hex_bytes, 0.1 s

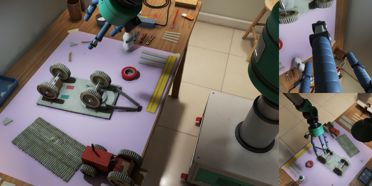R -128 504 676, -48 80 36, -86 -35 -37, 92. Camera 1512, 0 76 65, 100 -1 0

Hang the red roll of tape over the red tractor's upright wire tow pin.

81278B83C8088848A35EA
